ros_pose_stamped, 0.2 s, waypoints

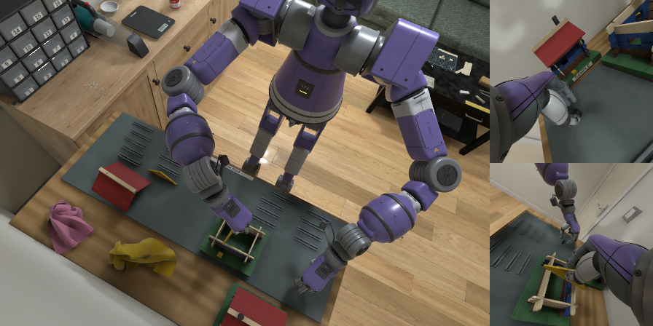R 509 10 174, 1 7 -100, 18 98 7, 0, tips 15 39 125, 24 53 125, 6 53 125, -10 42 56. L 528 262 46, 7 -2 -100, -96 25 -7, 27, tips 15 -26 124, 24 -68 125, 7 -68 126, -10 -40 66. Base. Camera 739 54 970, -46 -13 -88, -45 89 11
right_pose: {position: {x: 0.5095, y: 0.0100, z: 0.1741}, orientation: {x: 0.093, y: 0.995, z: 0.034, w: 0.002}}
right_gripper: {position: 0.0000}
right_thumb: {thumb_x: 0.0148, thumb_y: 0.0388, thumb_z: 0.1245}
right_index: {index_x: 0.0238, index_y: 0.0528, index_z: 0.1253}
right_middle: {middle_x: 0.0059, middle_y: 0.0534, middle_z: 0.1255}
right_ring: {ring_x: -0.0100, ring_y: 0.0422, ring_z: 0.0563}
left_pose: {position: {x: 0.5282, y: 0.2618, z: 0.0456}, orientation: {x: -0.610, y: 0.791, z: -0.031, w: 0.021}}
left_gripper: {position: 0.0272}
left_thumb: {thumb_x: 0.0150, thumb_y: -0.0257, thumb_z: 0.1244}
left_index: {index_x: 0.0240, index_y: -0.0676, index_z: 0.1252}
left_middle: {middle_x: 0.0067, middle_y: -0.0682, middle_z: 0.1256}
left_ring: {ring_x: -0.0098, ring_y: -0.0402, ring_z: 0.0660}
base: {forward: 0.0000, left: 0.0000, turn_left: 0.000}

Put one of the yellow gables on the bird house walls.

right_pose: {position: {x: 0.5149, y: 0.0580, z: 0.1701}, orientation: {x: 0.023, y: 0.999, z: 0.037, w: 0.003}}
right_thumb: {thumb_x: 0.0162, thumb_y: 0.0518, thumb_z: 0.1202}
right_index: {index_x: 0.0216, index_y: 0.0456, index_z: 0.1228}
right_middle: {middle_x: 0.0055, middle_y: 0.0470, middle_z: 0.1225}
right_ring: {ring_x: -0.0099, ring_y: 0.0414, ring_z: 0.0568}
left_pose: {position: {x: 0.5281, y: 0.2617, z: 0.0456}, orientation: {x: -0.610, y: 0.791, z: -0.031, w: 0.021}}
left_thumb: {thumb_x: 0.0150, thumb_y: -0.0258, thumb_z: 0.1239}
left_index: {index_x: 0.0240, index_y: -0.0673, index_z: 0.1252}
left_ring: {ring_x: -0.0098, ring_y: -0.0400, ring_z: 0.0655}
